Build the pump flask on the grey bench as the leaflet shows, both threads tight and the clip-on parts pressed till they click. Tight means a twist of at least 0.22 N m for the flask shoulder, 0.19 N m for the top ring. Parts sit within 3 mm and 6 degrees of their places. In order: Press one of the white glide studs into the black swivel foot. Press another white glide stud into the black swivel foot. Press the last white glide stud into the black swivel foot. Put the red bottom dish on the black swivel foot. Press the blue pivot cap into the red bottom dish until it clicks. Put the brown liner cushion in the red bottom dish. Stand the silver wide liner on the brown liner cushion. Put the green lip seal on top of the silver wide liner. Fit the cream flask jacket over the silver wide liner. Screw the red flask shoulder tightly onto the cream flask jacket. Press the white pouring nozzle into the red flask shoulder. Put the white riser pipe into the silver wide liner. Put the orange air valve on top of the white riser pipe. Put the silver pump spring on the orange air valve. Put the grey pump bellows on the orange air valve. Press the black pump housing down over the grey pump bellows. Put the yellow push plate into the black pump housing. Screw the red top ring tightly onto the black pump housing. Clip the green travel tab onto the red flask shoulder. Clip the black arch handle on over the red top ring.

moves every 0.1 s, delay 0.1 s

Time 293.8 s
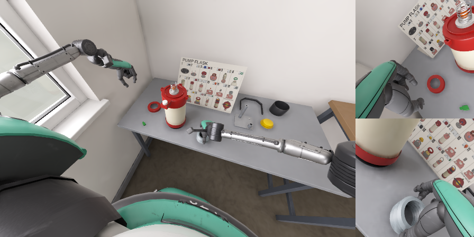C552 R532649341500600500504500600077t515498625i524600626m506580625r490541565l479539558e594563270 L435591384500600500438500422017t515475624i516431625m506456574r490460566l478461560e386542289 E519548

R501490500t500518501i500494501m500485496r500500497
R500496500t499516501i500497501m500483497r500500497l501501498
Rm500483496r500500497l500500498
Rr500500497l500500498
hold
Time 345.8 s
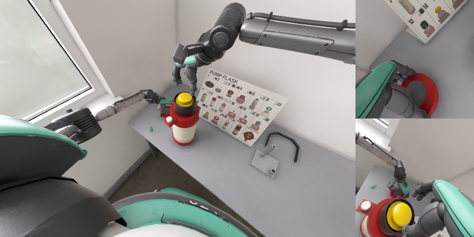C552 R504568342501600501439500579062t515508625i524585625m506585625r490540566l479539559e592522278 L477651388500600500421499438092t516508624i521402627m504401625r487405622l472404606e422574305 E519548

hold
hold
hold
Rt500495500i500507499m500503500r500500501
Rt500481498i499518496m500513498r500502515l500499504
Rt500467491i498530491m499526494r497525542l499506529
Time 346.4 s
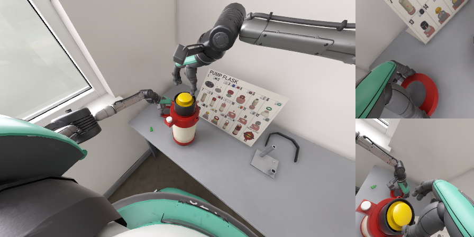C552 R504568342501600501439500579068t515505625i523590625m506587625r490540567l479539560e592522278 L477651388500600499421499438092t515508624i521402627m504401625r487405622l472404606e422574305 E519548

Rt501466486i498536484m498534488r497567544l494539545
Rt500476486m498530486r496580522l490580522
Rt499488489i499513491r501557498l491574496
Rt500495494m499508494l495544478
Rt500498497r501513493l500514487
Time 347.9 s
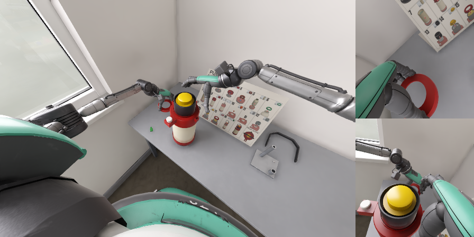C552 R514589345453586478450494586096t515464606i521630607m504630608r487631605l469625583e602545270 L477633388500600500431500428092t513510624i521403627m504402625r488405621l472404606e414569304 E519548

R521541506487507526500e494545484 L499441500499487500500
R521541506486507526500 L499442500499487500500t502464503
R520541506487506525500 L499440500499487500500e492480505
R519541504487506525500 L499441500499487500500e495480506
R517538503488506524500 L500441499499487500500
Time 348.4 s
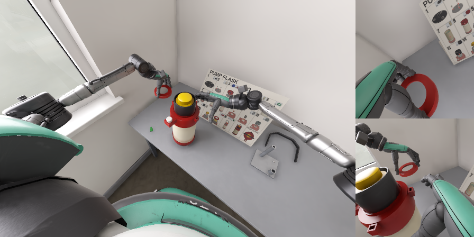C552 R524609349417546469463497593096t515464606i521630607m504630608r487631605l469625583e595572262 L477601388501600500451500413092t514509624i521403627m504402625r488405621l472404606e406558306 E519548

R513529502490505519500 L502441497500487499500
R508520501493503512500 L504443493500486499500
R504509501497502506500 L510447483499485500500
L517454473499484500500
L524467462499484500500
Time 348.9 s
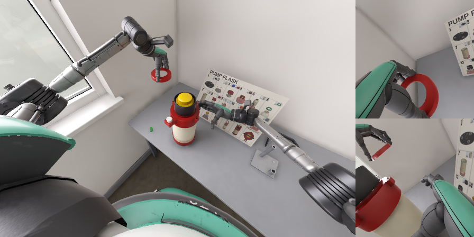C552 R527617349408525470469499595096t515464606i521630607m504630608r487631605l469625583e587578263 L479576384503600500472501404092t514509624i521403627m504402625r488405621l472404606e407552309 E519548

L527480455499484500500
R500500500 L530492451499485500500t502465503
L531498450499487500500e521504511
L532501450499488500500e526505512
L532502450499488500500e529500514
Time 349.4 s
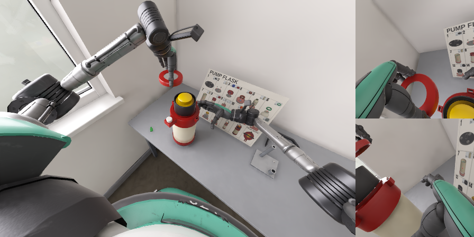C552 R527617349408526470469499595096t515464606i521630607m504630608r487631605l469625583e587578263 L495569359504600501500501400092t515509624i521403627m504402625r488405621l472404606e416553314 E519548

L531503452499488500500e529491515
L527505458499490500500e526483515
L517509473499494500500e515484509
L508513487t500466503r501502501e504488504
L502510497e499493501
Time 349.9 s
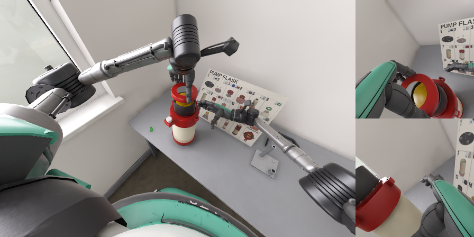C552 R527617350408526470469499595096t515464606i521630607m504630608r487631605l469625583e587578263 L506572343504600501514501401092t515509624i521403627m504402625r488405622l472404606e425547320 E519548

Li498512502r501503501
Lr500506500
hold
hold
R494501498 L500502503500500499500r501502500
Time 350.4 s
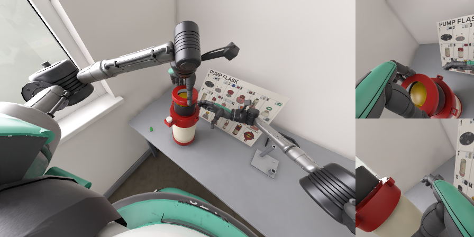C552 R527617349408526470469499595096t515464606i521630607m504630608r487631605l469625583e587578263 L506573343504600500514500401092t515510624i521403627m504403625r487406622l472404606e425546320 E519548

R487503496 L500505506500500497500
R478505493 L500508505
R472506492 L500509502
R468507491 L501510500
R469507490 L500510500
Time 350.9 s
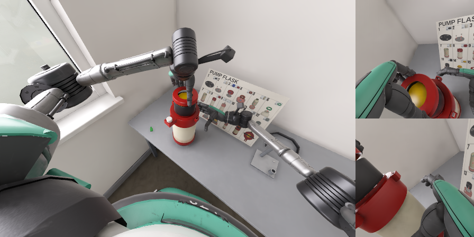C552 R517620346408526470469500595096t515464606i521630607m504630608r487631605l469625583e585581261 L506577345507600501514500401092t515510624i521403627m504403625r488406622l472404606e423548319 E519548

R474506492499500500500e496503498 L500510500t499466503m501512500
R481504494 L500508499
R490502498 L500505499
hold
R500500500
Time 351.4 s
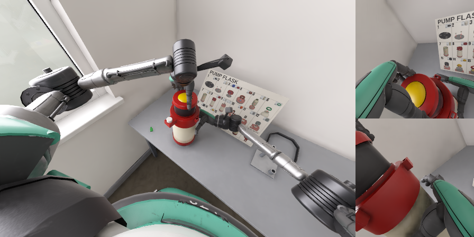C552 R508622344408525470469500595096t515464606i521630607m504630608r487631605l469625583e584583260 L506580345507600501514500401092t515509624i521403627m504402626r488405622l472404606e423549318 E519548

hold
hold
Rt500505505i500494505m500495504r500494505l502496505 L500501500
hold
Ri500494505m500496504r500494505l502495505
Rt500503503i500494505m500496504r500495504l501495505
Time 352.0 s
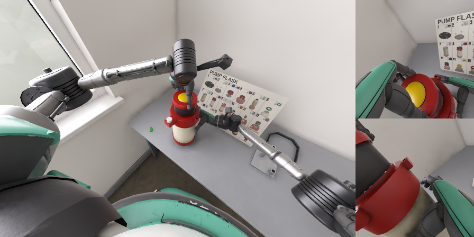C552 R508622344408525470469500595096t515468611i521624612m504625612r487625610l471620589e584583260 L506580345507600501514500401092t515509624i521403627m504402626r488405622l472404606e423549318 E519548

Ri500494504m500496504r500495504l501496504 Lt499467503r501504501
Rt500503502i500494504m500495504r500495504 L500501499
Rt500503502i500494504m500495504r500494504l500497503
Rt500503502m500495504r500494504l500496504 Lr501506501
Rt500503502i500495504m500495504r500494503l500496504
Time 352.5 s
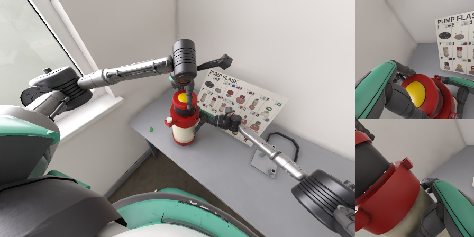C552 R508622344408525470469500595096t515473615i521615619m504618619r487616616l472615595e584583260 L506580345507600501514500401092t514509624i521403627m504402626r488406622l472404606e423549318 E519548

Rt500504502i500495503m500494503r500495503l500495504
Rt500505502i500493504m500494503r500495503l500495504 Lr501504500
Rt500505503i500496502m500494503r500496503l500496503
Rt500504503m500495503r500495502l500495503
Rt500503502m500495502r500494501l500493504
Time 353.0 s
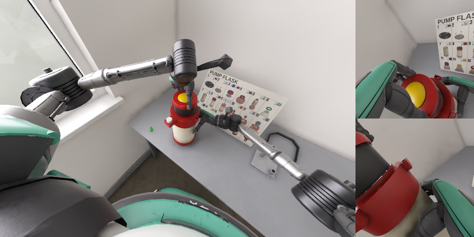C552 R509622344408525470469500595096t515479618i521612622m504609624r487608621l472607601e584583260 L506580345507600501514500401092t514510624i521403627m504403626r488406622l472404606e423549318 E519548

Rt500499499m500495501r500495501l500495503
Rt500504501i500493503m500499500r500496501l500497502
Rt500508503i500491503m500499500r500498501 Lt500467504r501505500
Rt500510503
Rt500508503m500498501
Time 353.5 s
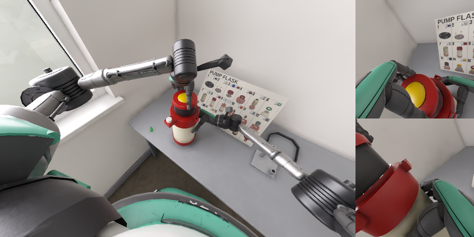C552 R509622344408525470469500595096t515482620i521609623m504609624r487606621l472601604e584583260 L506580345507600501514500401092t513510624i521404627m504403626r488406622l472404606e423549318 E519548

Rm500496501
Rt499506502
Lt502468504
hold
L500501500500501500500
L500501499500508500500
L501501499500517500500
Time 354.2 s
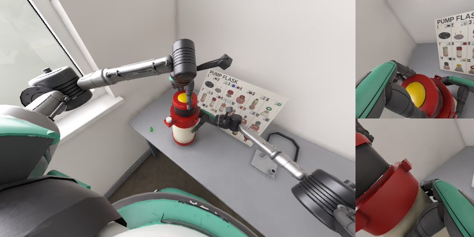C552 R509622344408526470469500595096t515482620i521609622m504609624r487606621l472601604e584583260 L506580345507600500510500401092t514510624i521404627m504403626r488406622l472404606e422549318 E519548

L501501499500529500500r500503501
L501502498500538500500
L501502497500545499500r501504500e466492483
L501502497499549499500
L501502497499551499500
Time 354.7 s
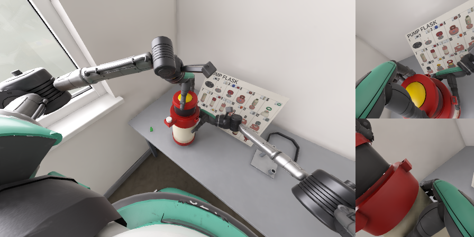C552 R509621344408526470469500595096t515482620i521609622m504609624r487606621l472601604e584583260 L507580344506600495449499414092t514510624i520404627m504403626r487406622l472404606e408546311 E519548

Rt498505501 L501502498500551499500
L500502498500551499500r501502501
L500502498500551499500
L500502498499551499500r500503500
L500502498499551499500
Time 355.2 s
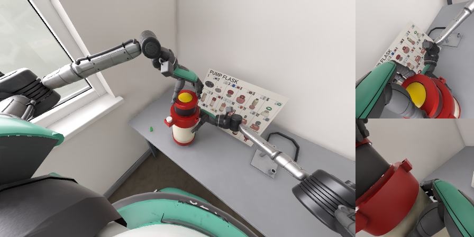C552 R509621344408526470469500595096t515482620i520609622m504609624r487606621l472601604e584583260 L506580342500600492401499483092t516510624i520404627m504404626r487407622l472404606e408547311 E519548

L499502498499551499500i499510502r501504500
L499502498499552499500t498467504r501501500e534504517
L499502499499552499500
L499502499499551499500
L499502499499551499500
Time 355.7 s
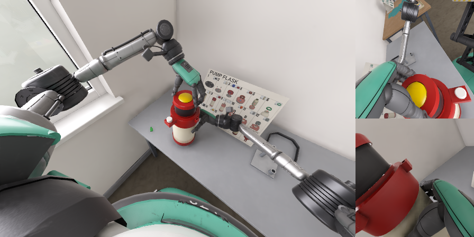C552 R509622344408526470469500595096t515482620i520609623m504608624r487606621l472601604e584583260 L505580342495600494418499557092t517511624i520404627m504404626r488406622l472404606e420548317 E519548

L499502499499551499500t496467504e543493513
L499502500499549499500e538482512
L499502500499545499500e531472510
L499502500499536500500e524472507
L500502500499527500500t495468504i499510502r500503501e518476504
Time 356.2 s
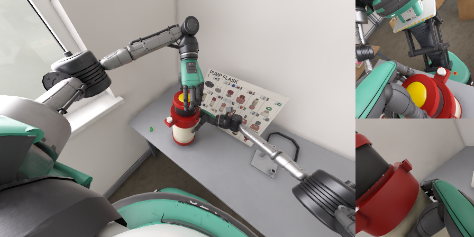C552 R509622344408526470469500595096t515481620i521609623m504608624r487606621l472601604e584583260 L504580342492600500490499599092t516510624i521404627m504404626r488406622l472404606e440539324 E519548

L500502500498515500500
Lt496476504i500508502m501508501r500502500e505490501
L500502499499502500500t499492502i500502500m500503500r500501500
L500501499499501500500t501500500i500499500m500499500r500499500e500493500
Lt500501500i499499500m500499500r500498500l500499499
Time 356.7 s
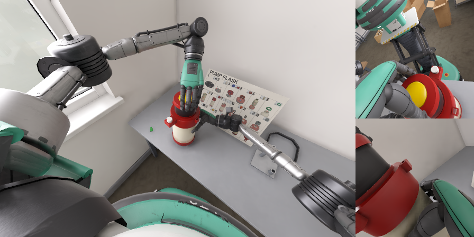C552 R509622344408525470469500595096t515481620i521609623m504608624r487606621l472601604e584583260 L504580342492600501503499600093t517512623i521404627m504403626r487406622l472404606e443534325 E519548

Lt499501500i499498500m500498500r500497500l500498499
Lt499501500i499498499m500497500r500497500l500497498
Lt499503498i500493497m500493500r500493500l500493497
Lt498509494i500483492m500485495r500484496l499485491
Lt498511493i501486493
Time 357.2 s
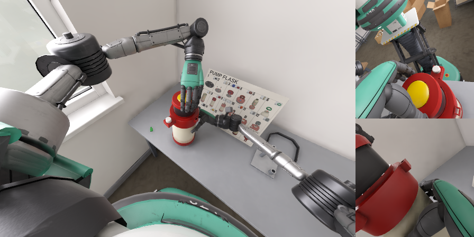C552 R508622344408525470469500595096t515482620i521609623m504608624r487606621l472601604e584583260 L504581342492600500503500600096t517516622i521397625m504397626r487399622l473401605e443534325 E519548

Rt499505501i500495502m500496501r500497501 Lt499504497i500492496m500492496r500489495
L500500500500499500500m500497498l500496497
L500500500500492500500t498497501l500497497e495496500
L501500499500483500500t497498501
L501499499501471500500t500499500
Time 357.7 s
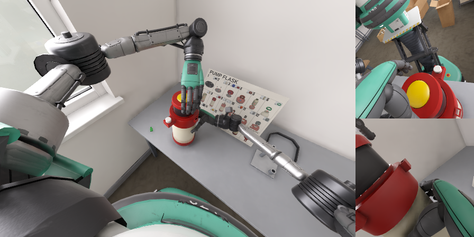C552 R508621344408525470469500595096t515482620i521610622m504609624r487606622l472601604e584583260 L504581342492600499492500600096t513521618i521386619m504385620r487385617l473390599e441533325 E519548

L501500499501462500500t502500500l499497497e468501495
L500499500500456500500
L501499500500452500500
L501499500500450500500
L501500500500450500500
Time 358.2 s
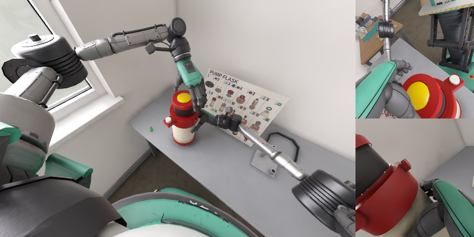C552 R508621344408525470469500595096t515482620i521610622m504608624r487606622l472601604e584583260 L505581342493600494427499568096t515521618i521386619m504385620r487385617l472390598e423534320 E519548

L501500500501450499500
L501500500501450499500e463493481
L501499500501450500500
L501499500501450500500
L501499500501451499500
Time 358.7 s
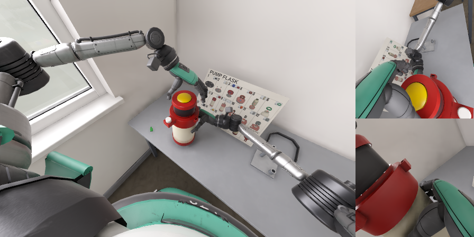C552 R509622344408526470469500595096t515482620i521610622m504608624r487606622l472601604e584583260 L506581342499600492400499498096t515521618i521386619m504385620r487385617l472390598e409531313 E519548

L500500500501452499500
L500500501501452500500
L501499501501451500500e505493503
L501499501501450500500
L500499501501450500500
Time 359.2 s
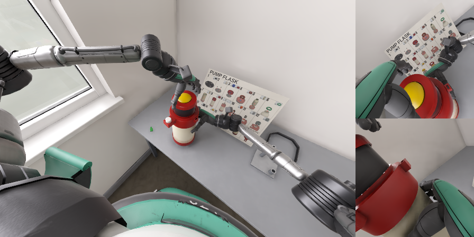C552 R508622344408526470469500595096t515482620i521610622m504608624r487606622l472601604e584583260 L506581343506600494441499419096t515521618i521386619m504385620r487385617l472390598e405528310 E519548

L500499501501452501500e531494519
L500499501501456501500
L500499501501464501500
L500500500501473501500
L500500500500485501500
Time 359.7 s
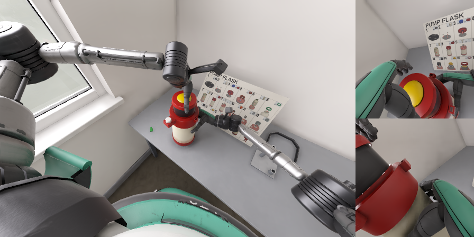C552 R508622344408525470469500595096t515482620i521610622m504608624r487606622l472601604e584583260 L506581343509600500502499400096t515521618i521386619m504385620r487385617l472390598e416526317 E519548

L500500499500494501500t500499501i500501501m500502501r500502501l500506504
Lt500496503i500504503m500504503r500505503l500509506
Li500505503m500504503
Lt500495503i500506504m500505503r500504503l500504502
Lt500495503i500506503m500505503r500505502l500504502
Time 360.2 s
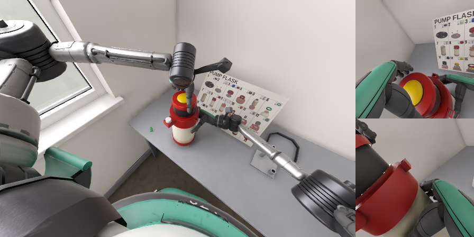C552 R508622344408526470469500595096t515482620i521610622m504608624r487606622l472601604e584583260 L506581343508600501511500401096t515517621i521390622m504389623r487389619l472399604e420526319 E519548

Lt500495502i500505502m500505501r500505502l500502501
Lt500494502i500505502m500506501r500505501l500497499
Lt500494502m500505500r500505500l500499500
Lt500497501i500504501m500506500r500505500l500503501
Li500505500m499500500r500505500l500504502
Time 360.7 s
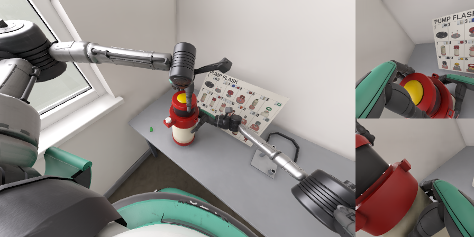C552 R508622344408525470469500595096t515482620i521609623m504608624r487606622l472601604e584583260 L506581343508600501511500401096t515509624i521397625m504397625r488398621l472400605e420526319 E519548

Lt500498500i501500500m500501500r500505500l500501501
Lt500486503i500504502m500504501
Lt500472504i500512503m500508501
Rt497505501r501497501 Lt501462502i499519503m500512501r500506501
Lr501507501
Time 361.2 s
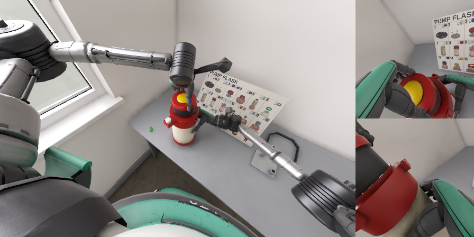C552 R508622344408525470469500595096t515482620i521609623m504608625r488606622l472601604e584583260 L506581343508600501511500401092t516506625i521400626m504398625r487401621l473404607e420526319 E519548

L499501500t500463501
hold
Lt499463501
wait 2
R501500500 L502501501
R503500501 L504501502500501501500
L503501501500508501500e498498499
